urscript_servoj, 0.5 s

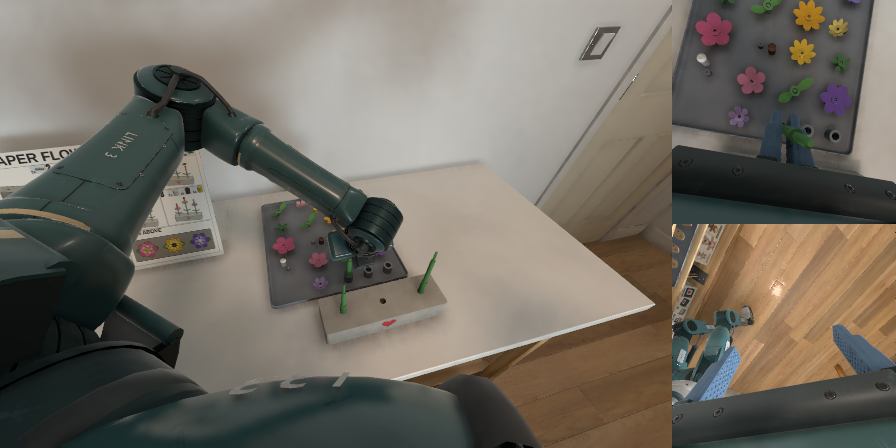R joints 121 1 82 107 58 87 70, 230 -542 1149, 0 0 -100, 0 -100 0, 110. L joints 98 31 -118 117 -119 85 133, 441 168 922, 38 33 -87, 65 -76 0, 7. Torso joints 425. Base. Head 26 44. Camera 103 36 1356, 65 31 -70, 44 -90 0
servoj([2.1098, 0.0141, 1.4339, 1.8758, 1.0205, 1.5213, 1.2275]) # right
rq_move(0) # right
servoj([1.7037, 0.5340, -2.0572, 2.0492, -2.0759, 1.4889, 2.3179]) # left
rq_move(238) # left
set_torso([0.425])
set_base([0.000, 0.000, 0.0000])
set_head([0.4525, 0.7696])

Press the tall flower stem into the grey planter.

servoj([1.7748, 0.5502, -2.0241, 2.0789, -1.9997, 1.5184, 2.2892]) # left
rq_move(255) # left
set_base([0.000, 0.000, -0.0004])
set_head([0.4512, 0.7691])
